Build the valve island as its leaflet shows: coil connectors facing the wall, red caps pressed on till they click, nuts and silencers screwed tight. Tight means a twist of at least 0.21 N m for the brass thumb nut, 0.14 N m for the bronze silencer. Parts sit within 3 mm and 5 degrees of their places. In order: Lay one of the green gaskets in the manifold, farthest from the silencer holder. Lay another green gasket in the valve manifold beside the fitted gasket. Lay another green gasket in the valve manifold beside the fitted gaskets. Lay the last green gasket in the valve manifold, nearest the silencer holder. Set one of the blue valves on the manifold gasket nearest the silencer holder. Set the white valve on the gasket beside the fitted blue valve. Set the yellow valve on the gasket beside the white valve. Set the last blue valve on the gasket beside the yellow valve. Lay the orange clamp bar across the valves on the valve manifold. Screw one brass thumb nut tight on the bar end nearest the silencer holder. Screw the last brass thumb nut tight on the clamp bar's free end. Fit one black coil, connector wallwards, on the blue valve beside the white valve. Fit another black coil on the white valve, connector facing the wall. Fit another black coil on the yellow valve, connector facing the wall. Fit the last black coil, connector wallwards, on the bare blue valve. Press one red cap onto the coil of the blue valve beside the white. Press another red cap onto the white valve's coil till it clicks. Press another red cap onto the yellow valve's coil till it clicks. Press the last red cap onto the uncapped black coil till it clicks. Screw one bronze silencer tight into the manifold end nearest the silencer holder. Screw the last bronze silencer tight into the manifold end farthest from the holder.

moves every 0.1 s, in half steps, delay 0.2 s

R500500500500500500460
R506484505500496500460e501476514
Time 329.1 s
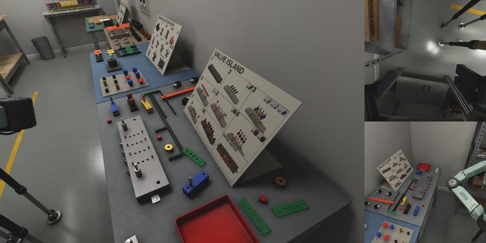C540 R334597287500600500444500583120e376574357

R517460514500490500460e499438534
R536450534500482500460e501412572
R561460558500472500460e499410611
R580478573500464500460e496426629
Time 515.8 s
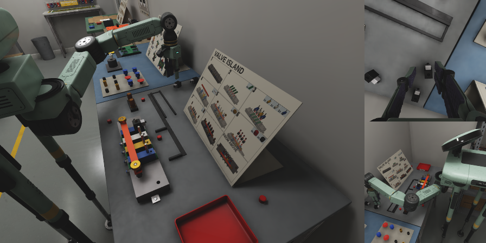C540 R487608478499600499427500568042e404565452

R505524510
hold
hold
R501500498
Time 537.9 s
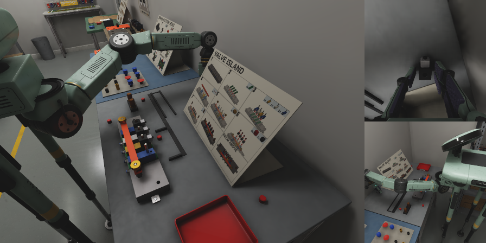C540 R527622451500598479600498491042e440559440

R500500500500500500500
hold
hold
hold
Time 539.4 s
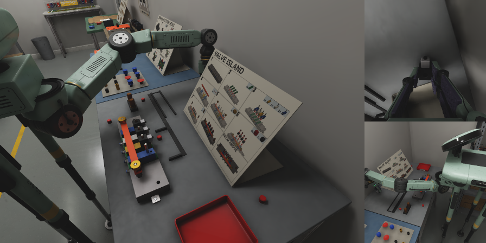C540 R527617451500598480600499491025e440556439

R475392507503522500500
R447400518503526500500
R422422519502526501500
R404460501499524502500e410478530
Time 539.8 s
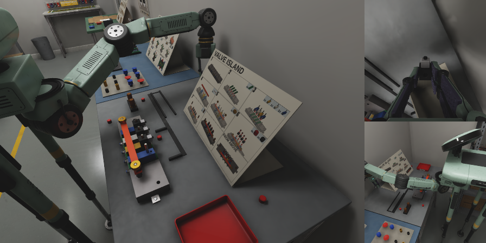C540 R519594453497598482597498475025e437547436

R397488471499526502500e393498540
R409500437502526501500e402514536
R427500404502526501500e424512523
R444500387499526502500
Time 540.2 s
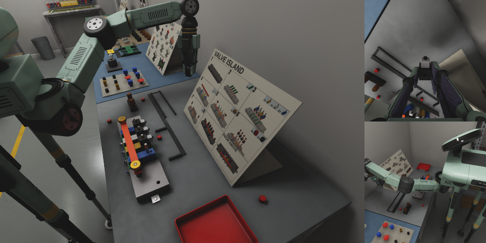C540 R501590447495599484591498459025e416545443

R455500381497526503500e471508509
R461500378497526503500e489520512
R464502381497524503500
R465502379497524503500
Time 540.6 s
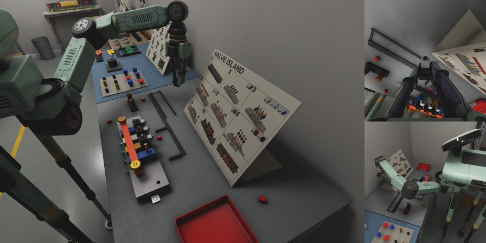C540 R491590422491599486582499442025e409546445

R464500378497526500500
R462500376497526500500e523504499
R462500379496524502500e543522503
R464502378497526503500e552512495
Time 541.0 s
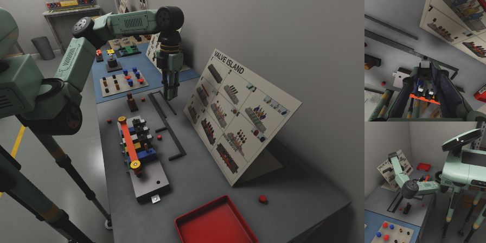C540 R483590397488599488569499428025e411545444

R462502376497526503500e557494483
R462500376497526503500e574506482
R464500378496524502500e584512477
R467504389496522502500e582508470
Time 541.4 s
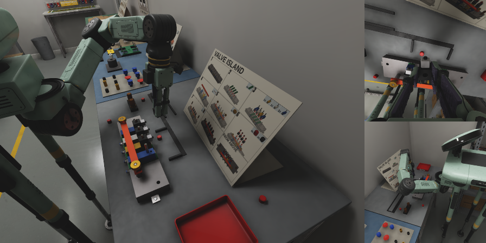C540 R475590371485598490554500416025e423546442

R469506399496520502500e586518469
R478514428496514502500e568524477
R486524456497510503500
R493518481
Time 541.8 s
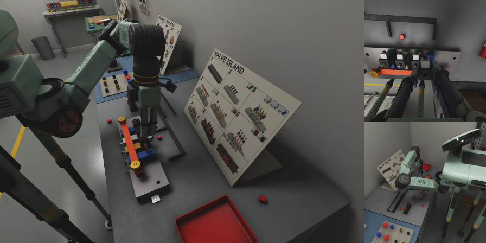C540 R469592350482598491541499409025e440549436

hold
R500500497
hold
hold
R502502501
